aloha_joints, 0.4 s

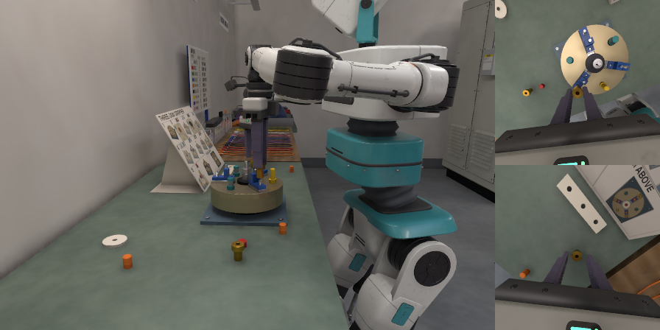R joints 120 106 -121 112 -98 91 -19, 297 -520 876, 0 0 -100, 45 -89 0, 46. L joints 94 21 -82 111 -83 98 63, 362 37 984, 1 0 -100, -47 -88 0, 26. Torso joints 350. Base. Camera 509 881 1192, -13 -96 -24, -99 14 -1
[1.647, 0.369, -1.426, 1.943, -1.449, 1.703, 1.101, 0.20, 2.090, 1.844, -2.112, 1.952, -1.707, 1.586, -0.324, 0.36, 0.350, 0.000, 0.000, 0.000]

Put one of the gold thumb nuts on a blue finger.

[1.637, 0.369, -1.435, 1.946, -1.462, 1.694, 1.102, 0.00, 2.090, 1.844, -2.112, 1.952, -1.707, 1.585, -0.324, 0.36, 0.350, 0.000, 0.000, 0.000]
